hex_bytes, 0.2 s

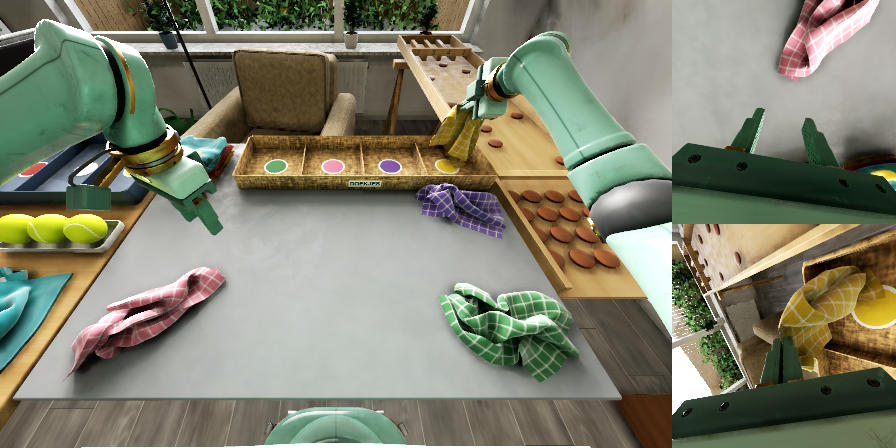R 344 268 609, 1 66 75, -1 75 -66, 2. L -227 293 241, 0 100 0, -88 0 48, 50. Base. Head 0 52. Camera 1205, 0 78 62, 100 0 0

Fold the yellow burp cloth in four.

8047486E37A77FF801FFF8008008008008008008B7800800800800800
